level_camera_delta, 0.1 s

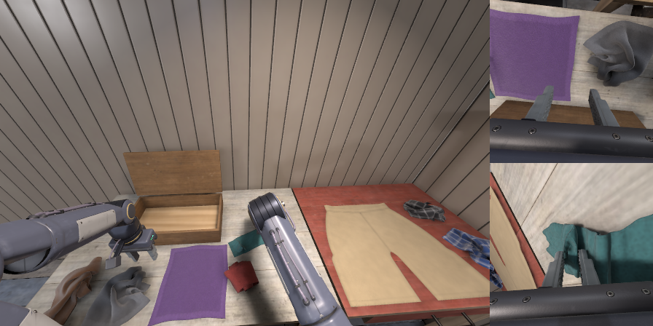R 198 769 461, 58 75 -31, -66 66 36, 21. L -338 575 282, 1 100 0, -100 1 -7, 51. Base. Camera 796, 0 56 83, 100 0 0

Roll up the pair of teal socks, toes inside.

R494495503508501513502 L500500500 B500500500
